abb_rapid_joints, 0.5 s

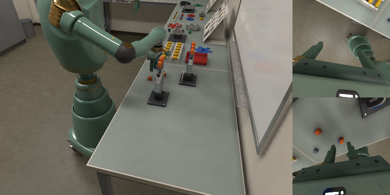R joints 68 19 -80 89 -144 109 56, 442 -49 95, -11 5 -99, -40 -92 -1, 36. L joints -33 79 57 128 151 -142 87, 292 438 304, 0 0 -100, 0 -100 0, 110. Torso joints 368. Base. Camera 491 -1131 711, -7 79 -61, 100 8 0
T_ROB_R: MoveAbsJ [68.4,18.9,-79.8,88.7,-143.8,108.9,55.7], vmax, fine, tool0;
T_ROB_R: g_MoveTo 35.8;
T_ROB_L: MoveAbsJ [-32.7,79.5,57.4,128.3,150.7,-142.0,86.7], vmax, fine, tool0;
T_ROB_L: g_MoveTo 110.0;
Set_torso [368.2];
Set_base [0.0,0.0,0.0];

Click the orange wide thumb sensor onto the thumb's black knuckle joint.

T_ROB_R: MoveAbsJ [68.9,17.9,-86.0,92.1,-146.4,103.2,85.5], vmax, fine, tool0;
T_ROB_L: MoveAbsJ [-32.6,79.4,57.4,128.4,150.6,-141.9,86.7], vmax, fine, tool0;
Set_base [-0.1,0.0,0.0];
